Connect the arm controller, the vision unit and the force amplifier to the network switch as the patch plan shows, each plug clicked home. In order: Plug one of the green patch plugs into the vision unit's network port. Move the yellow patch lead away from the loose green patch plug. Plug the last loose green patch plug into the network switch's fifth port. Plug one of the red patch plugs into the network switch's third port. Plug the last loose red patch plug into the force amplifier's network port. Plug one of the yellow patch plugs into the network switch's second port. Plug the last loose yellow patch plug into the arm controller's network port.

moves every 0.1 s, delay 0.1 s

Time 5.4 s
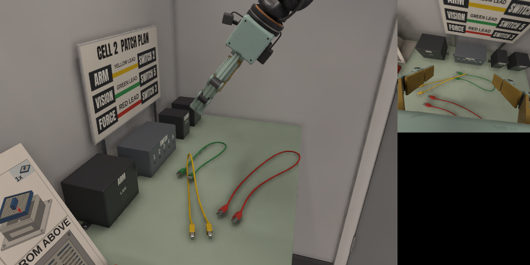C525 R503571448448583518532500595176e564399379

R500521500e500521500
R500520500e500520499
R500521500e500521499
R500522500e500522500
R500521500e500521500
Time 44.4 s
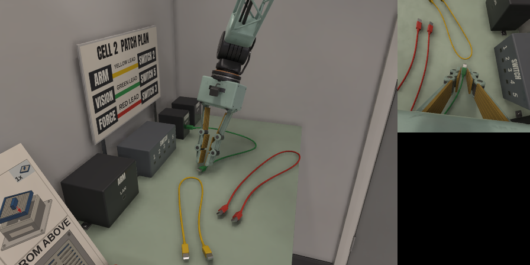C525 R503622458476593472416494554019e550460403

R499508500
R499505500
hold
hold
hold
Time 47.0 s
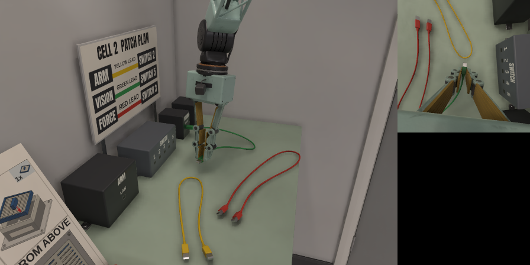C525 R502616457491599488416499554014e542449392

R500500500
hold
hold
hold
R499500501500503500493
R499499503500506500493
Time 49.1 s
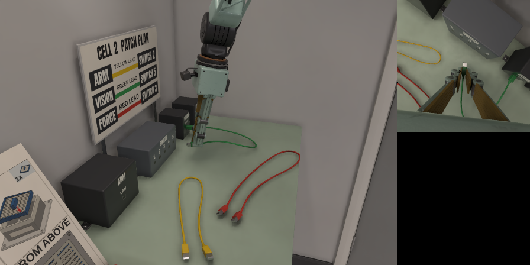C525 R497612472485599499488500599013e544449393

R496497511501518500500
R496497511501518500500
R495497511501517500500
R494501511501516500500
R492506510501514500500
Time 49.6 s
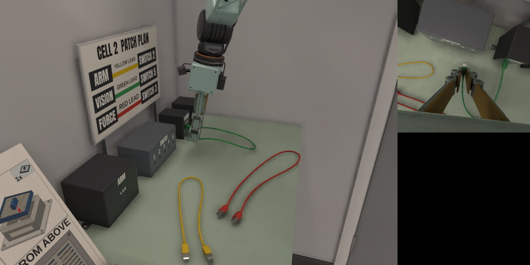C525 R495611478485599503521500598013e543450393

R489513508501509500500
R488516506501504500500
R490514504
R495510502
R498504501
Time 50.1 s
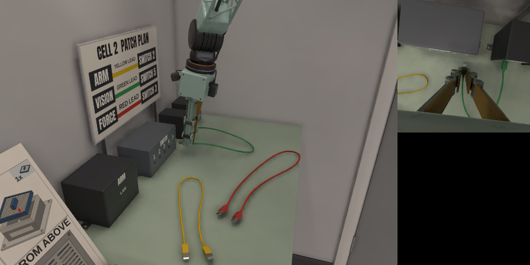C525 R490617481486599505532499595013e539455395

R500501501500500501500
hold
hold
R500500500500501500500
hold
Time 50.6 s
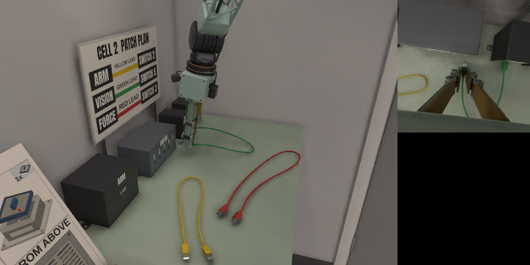C525 R490618481485599506532499595013e539456396

hold
hold
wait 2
R494499501
R489498502
R488498502
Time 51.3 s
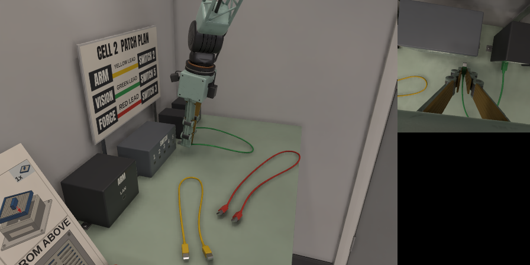C525 R488617481485599506533499594013e538456396

R489499503
R490500503
R491501503
R490500503
R489499503
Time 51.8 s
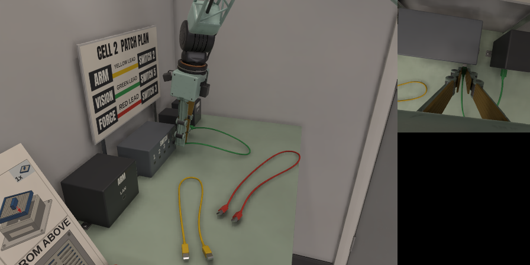C525 R484617483486599505533500594013e535459396

R489498504
R488498504
R491498503
hold
hold
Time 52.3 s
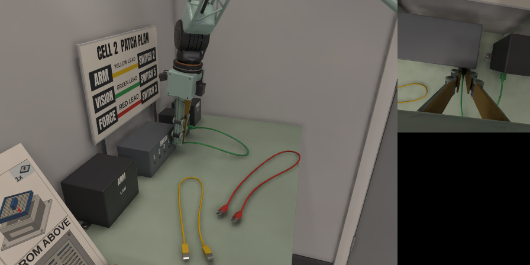C525 R482617484488599505533500595013e533461396

R497499502
R501499501
R501499500
hold
hold
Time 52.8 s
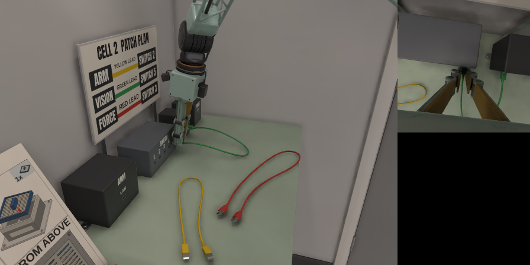C525 R482618484485599506533499594013e535459396

R499499499500499500515
R499499500500499501505
hold
hold
R501495500
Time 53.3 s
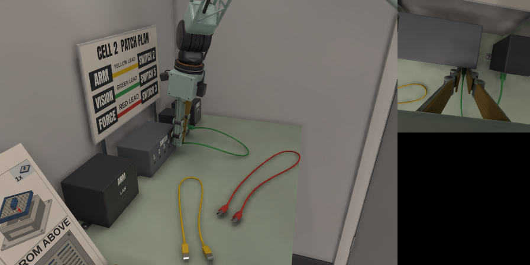C525 R482617484486599506532499595018e534460396

R503488499
R505481494500498501500
R508480486500494501500
R511485476499488500500
R512492469499484500500
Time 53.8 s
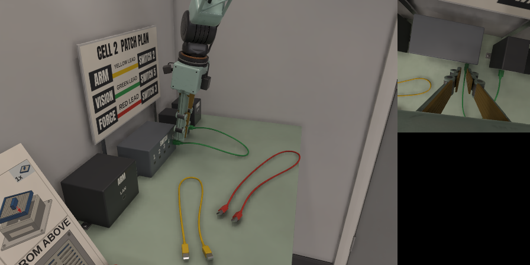C525 R484610480484599506527499596018e537454393

R512499465499482501500
R512501464499482501500
R512500464498482500500
R512499465498482500500
R513499465498481500500
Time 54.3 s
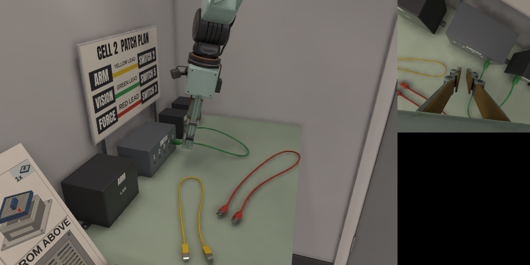C525 R491609462482598501495498600018e541443386

R513499464498481500500
R512500464498481500500
R512500464498482500500
R513500464497482500500
R512500465497482500500
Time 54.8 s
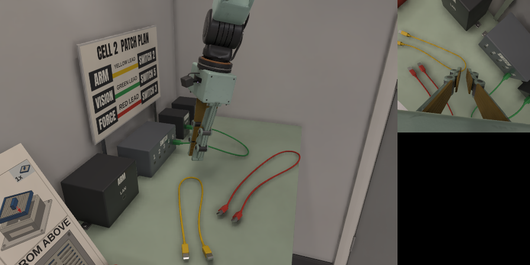C525 R497609443482598495462498593018e544435380

R512499465498481500500
R512499465498481500500
R513499465498481500500
R513499465497482500500
R512498465497482500500
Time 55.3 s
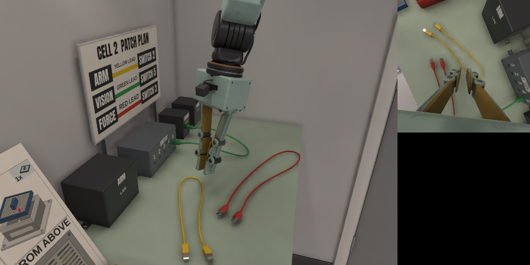C525 R504608425484598488434498575018e546429375

R512498466498482499500
R511498467498482499500
R509499469498484500500
R508500475498486500500
R507499479498489499500
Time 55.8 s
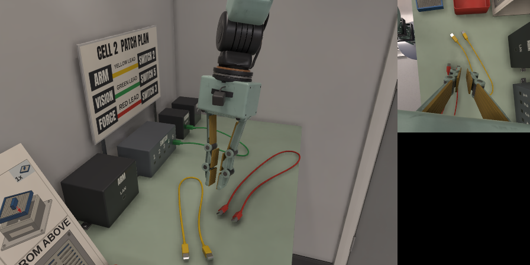C525 R509607407488598483414498551018e546424369

R505499485498492499500
R504500491498495499500
R502500495
R501501498499499500500
hold
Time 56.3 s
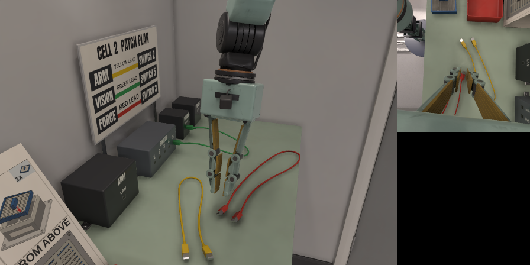C525 R512607401490598480409500542018e546423367

hold
hold
hold
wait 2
R500502502499501498500
R500505504497502495500
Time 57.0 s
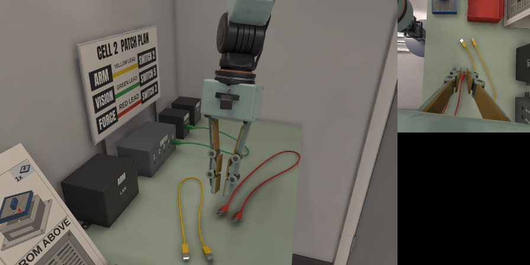C525 R512607402490597480409500542018e546423367

R500509508495503492500
R501511510494504490500
R501514511493505488500
R501516512493505487500
R501515511494505488500
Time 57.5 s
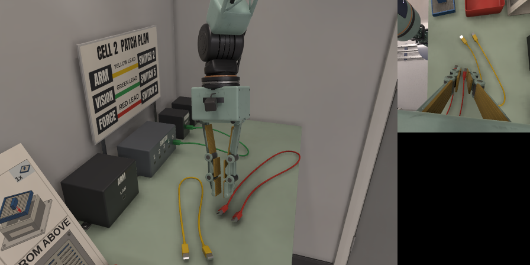C525 R512611405502596471413516547018e540432375

R502513509495504490500
R501514506497502493500
R500517504498501496500
R499517502
R500515500
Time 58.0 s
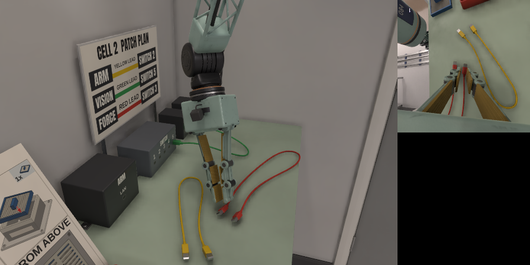C525 R512619410515591462420534550018e532446384

R500512499501500500500
R500509499
R501506500
R501502500
R502502499
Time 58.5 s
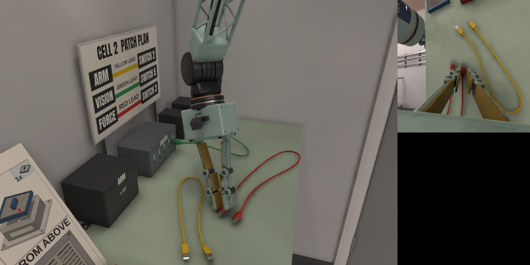C525 R513625410515591462420534550018e531449387

R503502499
hold
R502502499
hold
hold
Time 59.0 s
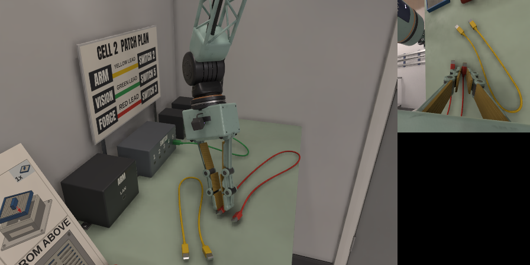C525 R513625410515592463420533550018e531449386

R501502499500500500494
hold
hold
R501502500499500499500
hold
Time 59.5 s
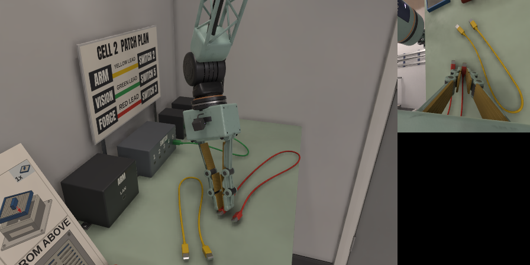C525 R513625409515592463420533550015e531448386

R501502499502500502500
R501502498504500504500
R502502497507500507500
R503502497510499510500
R504501496511499511500
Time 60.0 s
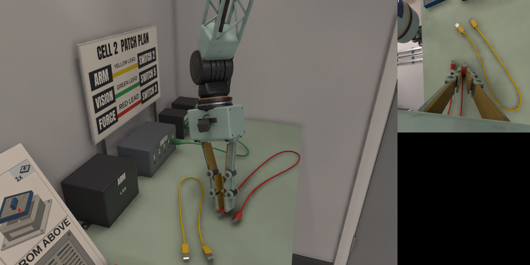C525 R514625409508595470418524552014e534445384

R504501496510500511500
R504500497508500509500
R504500497507500507500
R503502499504500504500
R502503500502500502500
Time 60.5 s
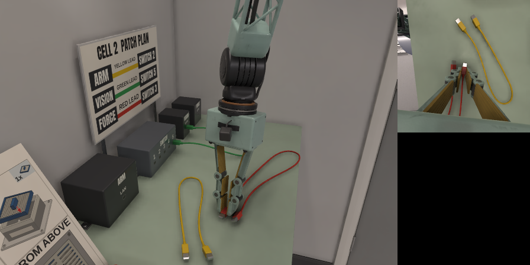C525 R516626407493599486415502553014e542434378

R500498501
R500489499
R501481499
R501477500
R501480500
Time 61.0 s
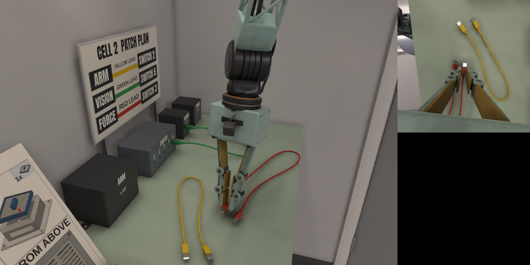C525 R517621407491599488415499553014e544431376

R500488500
R499495500
hold
hold
hold
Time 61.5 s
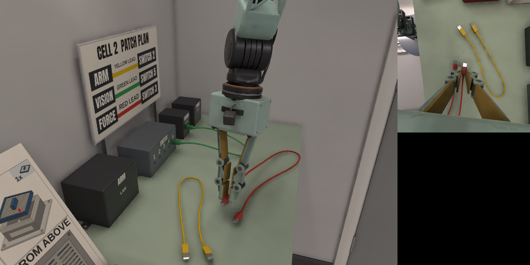C525 R517616407491599488415499553014e546427372

R499499505499502500493
R496498510500506500493
R493498515500510500493
R490498518500513500500
R489499523500516500500
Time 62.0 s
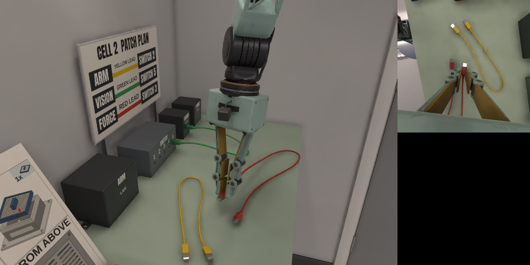C525 R515615411490599488421500562013e546427373

R488498525501518501500
R487498526501518501500
R486497526501518501500
R485497526501518500500
R486497525501518500500
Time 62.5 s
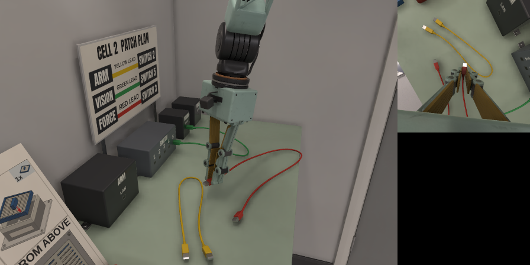C525 R508614424487599491445501583013e546431376

R486497527502518501500
R486498529502518501500
R487497528501518501500
R487497527501518501500
R487497527501518501500
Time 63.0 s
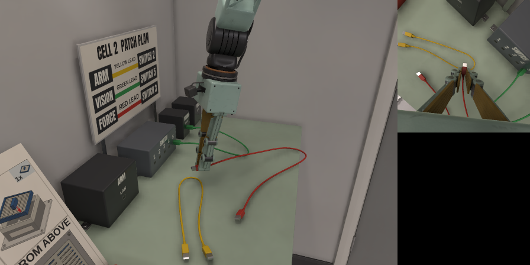C525 R501613439485599495475501597013e544434379

R486498527502518500500
R487498526502518500500
R487497526502518500500
R487496526501518501500
R486497526501518501500
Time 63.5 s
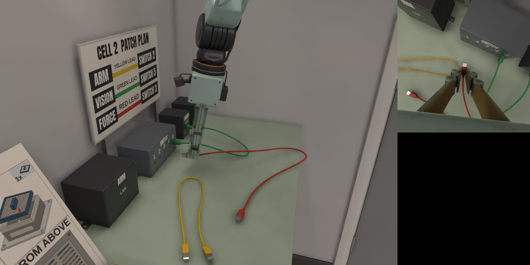C525 R494611453485599501508500600013e541438382

R485501524501516501500
R484506522502514500500
R485513517502509500500
R486516511502505501500
R490515505
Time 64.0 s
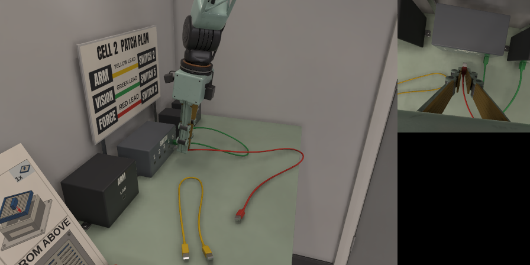C525 R487613463486599504531500595013e537445386

R493509502
R497503500
hold
hold
hold
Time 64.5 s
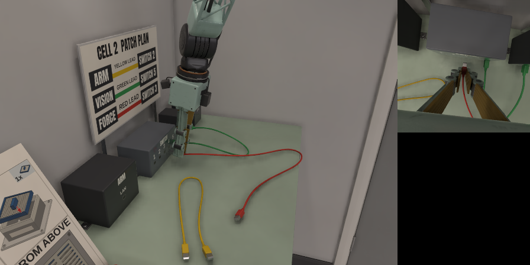C525 R484617464485599506533499595013e534448388

hold
hold
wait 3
R495500501
R490500502500500499500
R488500503
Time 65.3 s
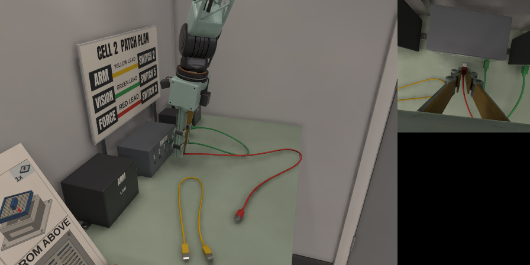C525 R483617465485599506532499595013e534448388

R490499503
R491499503
R491499503500500501500
R490500503
R490499503
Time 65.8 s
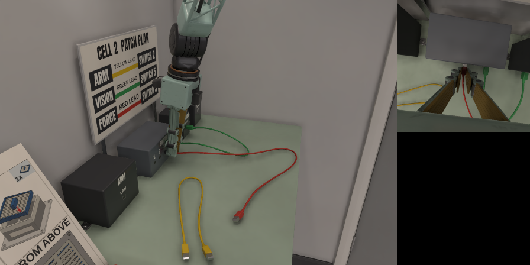C525 R478618466486599505533500595013e531451388

R489499504
R489499504
R492499503
R492499503
hold
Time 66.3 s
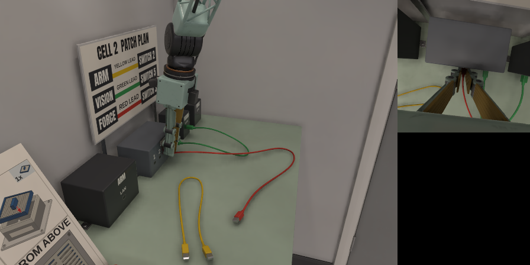C525 R476617467488599504533500595013e529453388

hold
R497499502
R500499500
R500499500
hold
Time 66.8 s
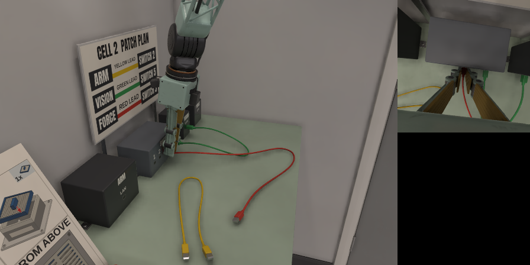C525 R476618467485599506533500595013e530452388

hold
hold
hold
hold
hold
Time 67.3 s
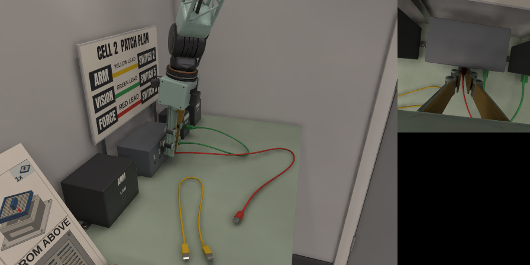C525 R476618467485599505533500595013e530452388

hold
hold
hold
R499498500500500500515
R499498500500500500505
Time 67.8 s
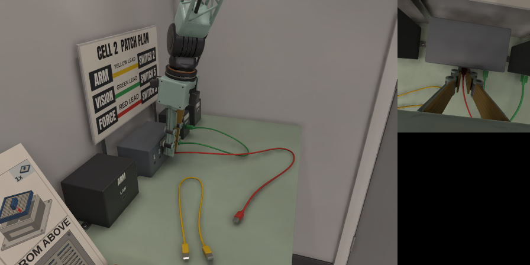C525 R476618467486599505533500595013e530452388

hold
hold
hold
hold
R501496499
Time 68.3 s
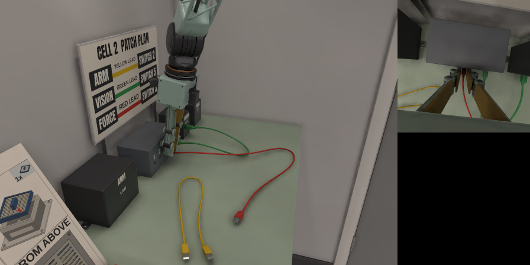C525 R476617467486599505533500595018e530452388

R502488498
R506481494500497500500
R511480487500493501500
R515485479500489501500
R517492473500485501500
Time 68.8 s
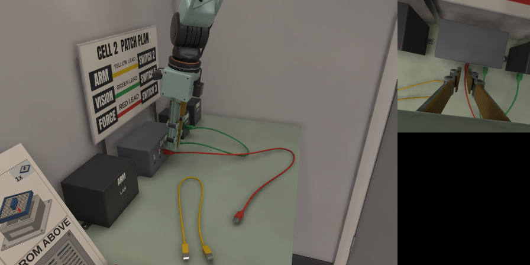C525 R478611464485599505528499596018e532446385

R518498470499482500500
R518500471499482500500
R518500471498482500500
R519499470498481500500
R520499470498481500500
